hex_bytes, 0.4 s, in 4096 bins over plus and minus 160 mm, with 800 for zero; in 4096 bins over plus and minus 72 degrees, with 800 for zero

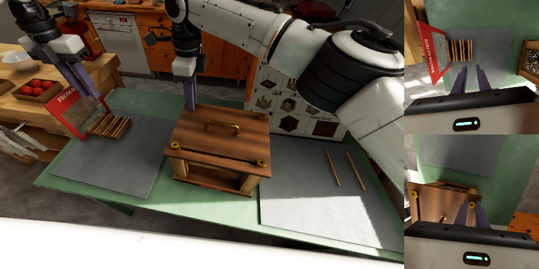R -35 335 384, 0 100 0, 18 0 98, 21. L -365 308 401, 0 100 0, 99 0 -11, 27. Base. Head 6 53. Camera 545, 0 79 61, 100 0 0

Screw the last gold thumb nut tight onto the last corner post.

8008008008008007FABCC800800800800800800C9B800800800800800
